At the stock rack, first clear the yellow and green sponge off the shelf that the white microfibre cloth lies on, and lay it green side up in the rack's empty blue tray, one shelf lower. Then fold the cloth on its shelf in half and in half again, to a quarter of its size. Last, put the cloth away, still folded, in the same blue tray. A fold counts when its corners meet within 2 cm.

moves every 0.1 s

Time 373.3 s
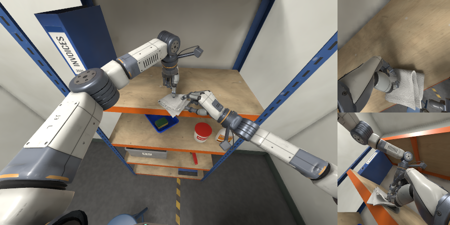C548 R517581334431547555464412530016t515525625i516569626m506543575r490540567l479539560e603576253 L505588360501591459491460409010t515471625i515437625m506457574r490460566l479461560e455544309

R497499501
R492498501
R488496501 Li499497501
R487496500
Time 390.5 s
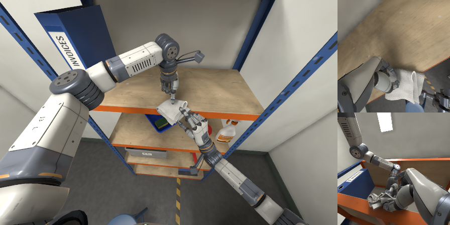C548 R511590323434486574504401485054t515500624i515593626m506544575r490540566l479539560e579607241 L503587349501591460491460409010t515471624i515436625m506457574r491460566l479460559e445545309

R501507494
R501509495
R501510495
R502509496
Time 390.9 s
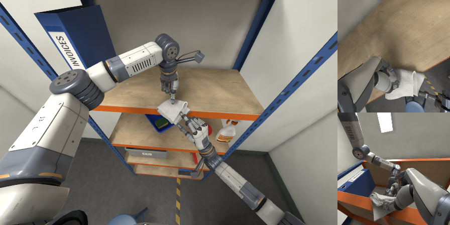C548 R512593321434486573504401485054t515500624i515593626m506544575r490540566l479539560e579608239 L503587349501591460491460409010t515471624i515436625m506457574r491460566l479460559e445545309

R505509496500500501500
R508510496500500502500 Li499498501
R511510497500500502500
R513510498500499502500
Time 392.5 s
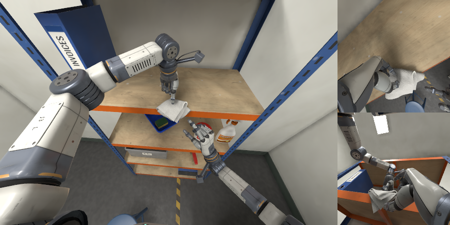C548 R519600318434482573509402484054t515500624i515593626m506544575r490540566l479539560e579607238 L503587349501591460491460409009t515471624i515436626m506457574r491460566l479460559e445545309

Li500497500
hold
Rt500512500i500489500 L500501503
L501501507i499497500
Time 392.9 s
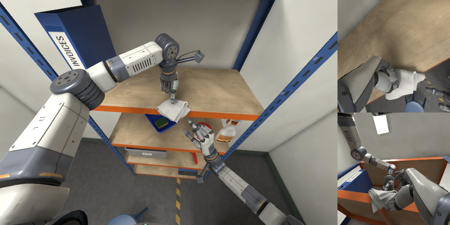C548 R519600318434482573509402484044t515506625i515587626m506544575r490540566l479539560e579607238 L503587350501591459491460409009t515471624i515436625m506457574r491460566l479460559e445545309

Rt500511500i500490500 L502501510
Rt500503500i500498500m500500499 L501501512
R500499501498500500500t501508499i501493499m500500497r500501498l500500498 L501501512i499496501
R501497502495500499500t500499500i500498500m500499500r500501500l499500500 L501500512
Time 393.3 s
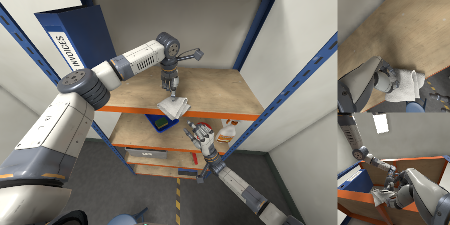C548 R519600318434484573509401486031t515515624i515578625m507544573r490540565l479539559e580607237 L504588355501591459491459409009t515471624i515436625m506457575r491460566l479460559e449544309

R501494503492500499500t500505500i500493500m500499500r500500499l500500499 L501499511
R502493504491500499500t500499500i500502500m500500502r500500501l500500501 L501497509502500500500i499496501
R502493504490500499500i500502500 L501492505504500499500i499496501
R501493504489501499500r500500501 L500484499507500499500
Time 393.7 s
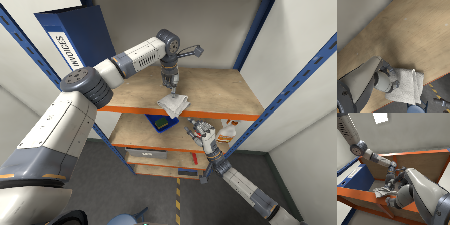C548 R520597320434496575507400500031t515515624i515579625m506544575r490541566l478539559e584605234 L504585358502593463491463408011t515470624i515433626m506457575r491460566l479460559e451543309

R501493504489501499500 L498482496511501499500
R502493504490501499500 L496485494514503498500i500502500
R502493504490500499500 L495490493515505497500
R501493504490500499500 L494493493516506497500i501503499
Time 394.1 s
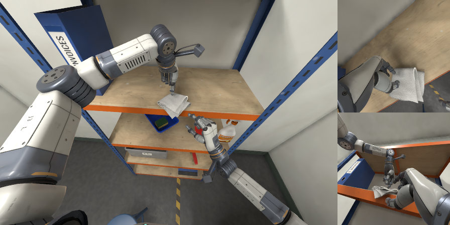C548 R521595322434508575506401516032t515514624i515579626m506544575r490540566l478539559e587602231 L503579356504599483485484402010t515470624i515434626m506457574r491460566l479460559e441542308

R501492505489501499500 L494495493517506498500e469500492
R501492504489501499500 L494495492516506498500
R502492504490500500500 L494495492516506497500
R502494504490500500500 L494496492517507497500
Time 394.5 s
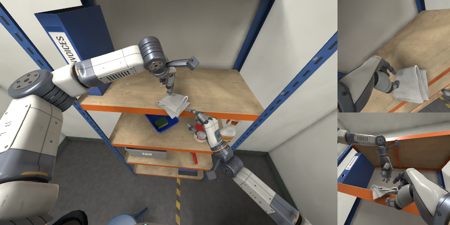C548 R521592324435519573505405530032t515514624i515579626m506544575r490540566l478539559e589601229 L500577354506600505477507403009t515471624i516436625m506457574r491460566l479460559e429543305

R501494504491500499500e496503494 L494497492517507497500
R500495503493501499500 L494497492517506497500
R501497502496501500500 L494498490516506497500
L493499488515507496500
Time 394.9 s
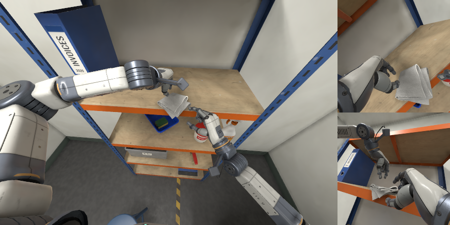C548 R522591325435528571505408540032t515514624i515579626m506544575r490540566l478539559e587602227 L498575351513594532468535412009t515471624i516436625m506457574r491460566l479460559e418547300

L492500486515508494500
L491502483515508493500
L490504480514508492500
L490505479514508492500e471516471
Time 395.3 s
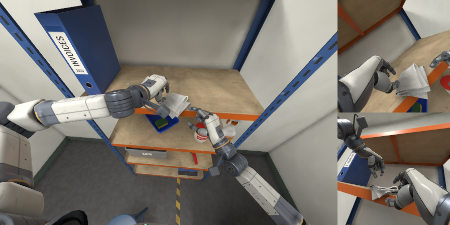C548 R522591325435527571505408540032t515514624i515579626m506544575r490540566l478539559e588602227 L494576344527582550463557426009t515471624i516436625m506457574r491460566l479460559e406554291

L491505480514508492500e475515470
L492506481514509492500e477516468
L493507482514508490500e482517469
L494508484512506488500
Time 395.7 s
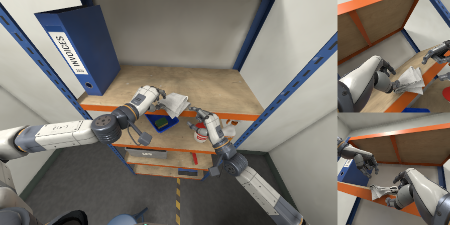C548 R522591325435527571505408539032t515514624i515579626m506544575r490540566l478539559e588602227 L491578336544566561464575444009t515471624i516436625m506457574r491460566l479460559e396561278

L496510488510504487500
L497512491508503485500
L498513492506502483500
L499513493506502482500
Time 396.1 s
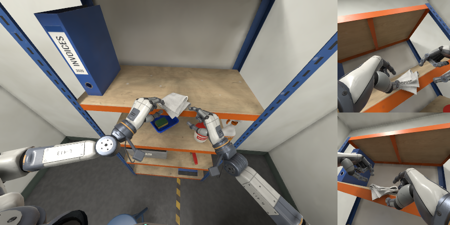C548 R522591325435527571505408539032t515514624i515579626m506544575r490540566l478539559e587602227 L490583332559548565480587454009t515471624i516436625m506457574r491460566l479460559e394569270

L500512494506502483500
L500511494505501485500
L501508495503501489500
hold
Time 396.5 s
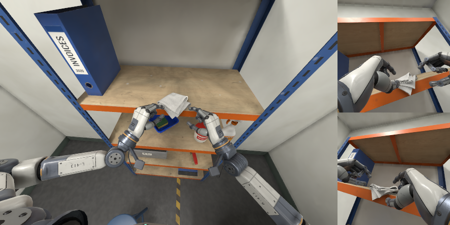C548 R522591325435527571505408540032t515514624i515579626m506544575r490540566l478539559e587602227 L491587329568532566496592460009t515471624i516436625m506457574r491460566l479460559e396577268

L500500500
hold
hold
R496501504506499497500t500494500i500506500
R492503508512497495500
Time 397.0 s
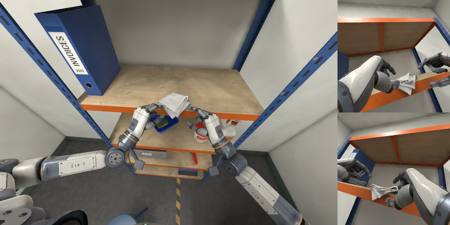C548 R521591326436526572503407536034t515513624i515581626m506544575r490540566l478539559e588602228 L491587329568532566496592460009t515471624i516436625m506457574r491460566l479460559e396577268

R491503510514497493500
R491503510515497493500
R491502508514497494500
R492502507512497495500
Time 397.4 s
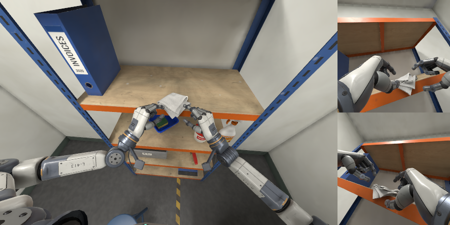C548 R517592330434517573492402516041t515509624i515585626m506544575r490540566l478539559e588601238 L491587329568532566496592460009t515471624i516436625m506457574r491460566l479460559e396577268

R494502507507498497500
R495501506
R495500506
R494500505
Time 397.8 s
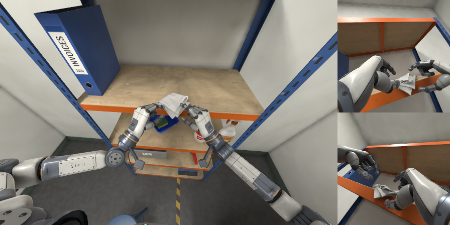C548 R515592332433514573489401509041t515509624i515585626m506544575r490540566l478539559e586602243 L491587329568532566496592460009t515471624i516436625m506457574r491460566l479460559e396577268

R494500505
R495500505
R496498504
R497496502
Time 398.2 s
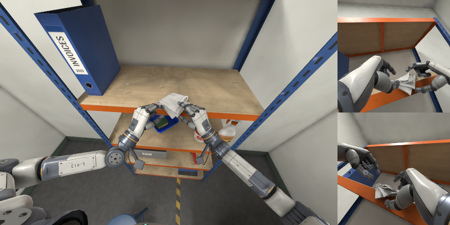C548 R512592334433514573489401510041t515509624i515585626m506544575r490540566l478539559e585603245 L491587329568532566496592460009t515471624i516436625m506457574r491460566l479460559e396577268

R498494499
R499494498
R500494498
R500494499499500499500
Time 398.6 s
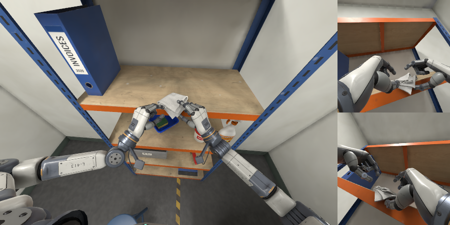C548 R512590334433514573489401509041t515509624i515585626m506544575r490540566l478539559e585603245 L491587329568532566496592460009t515471624i516436625m506457574r491460566l479460559e396577268

R499494499496500497500
R498493501494500494500
R497491502492499492500
R497491502491499492500
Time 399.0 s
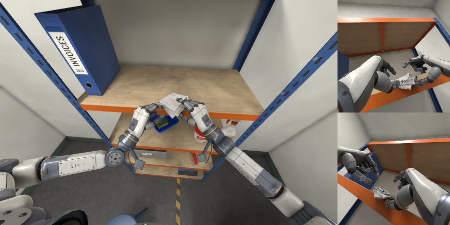C548 R511587334435525571481403518041t515509624i515585626m506544575r490540566l478539559e588600245 L491587329568532566496592460009t515471624i516436625m506457574r491460566l479460559e396577268

R497492501491499493500
R497493501492500494500
R498495501495500496500
hold
